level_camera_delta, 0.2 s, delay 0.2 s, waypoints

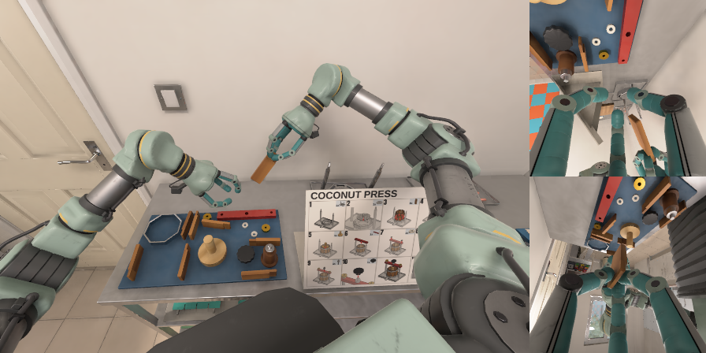R 25 327 463, -60 75 -28, 9 -28 -96, 3, tips 0 -14 146, 5 5 146, -7 5 145. L -101 415 395, 56 79 24, -53 12 84, 29, tips 0 23 147, 20 -11 146, -19 -11 146. Base. Head -24 41. Camera 631, 0 67 75, 100 0 0

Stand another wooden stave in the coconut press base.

R560470530466557467497t500510495i491494495m510494493 L420560430457441526499t500500500i500500500m500500500 B500500500 E502499
